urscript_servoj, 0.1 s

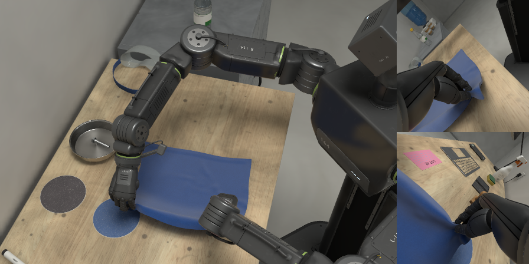R joints 101 44 -112 79 116 -43 -25, 620 -195 85, 0 0 -100, 64 77 0, 0, tips 11 31 105, 18 43 106, 2 43 106, -10 38 103, -23 40 92. L joints 89 21 -92 89 123 -71 -68, 433 -35 85, 0 0 -100, 64 77 0, 0, tips 12 -33 105, 20 -43 106, 4 -44 106, -11 -38 103, -24 -40 91. Torso joints 723. Camera 817 493 1175, -32 -57 -76, -87 49 0
servoj([1.7679, 0.7722, -1.9521, 1.3840, 2.0191, -0.7530, -0.4443]) # right
rq_move(255) # right
set_thumb([0.011, 0.031, 0.105]) # right
set_index([0.018, 0.043, 0.106]) # right
set_middle([0.002, 0.043, 0.106]) # right
set_ring([-0.010, 0.038, 0.103]) # right
set_little([-0.023, 0.040, 0.092]) # right
servoj([1.5514, 0.3632, -1.6075, 1.5587, 2.1463, -1.2406, -1.1898]) # left
rq_move(255) # left
set_thumb([0.012, -0.033, 0.105]) # left
set_index([0.020, -0.043, 0.106]) # left
set_middle([0.004, -0.044, 0.106]) # left
set_ring([-0.011, -0.038, 0.103]) # left
set_little([-0.024, -0.040, 0.091]) # left
set_torso([0.723])

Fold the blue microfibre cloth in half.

servoj([1.8311, 0.9244, -1.9848, 1.5249, 2.0010, -0.7681, -0.4454]) # right
set_thumb([0.015, 0.053, 0.096]) # right
set_index([0.016, 0.029, 0.100]) # right
set_middle([0.003, 0.036, 0.102]) # right
set_little([-0.023, 0.041, 0.092]) # right
servoj([1.5757, 0.3135, -1.6079, 1.6657, 2.0921, -1.1379, -1.0709]) # left
set_thumb([0.015, -0.054, 0.097]) # left
set_index([0.017, -0.032, 0.101]) # left
set_middle([0.004, -0.038, 0.103]) # left
set_torso([0.727])
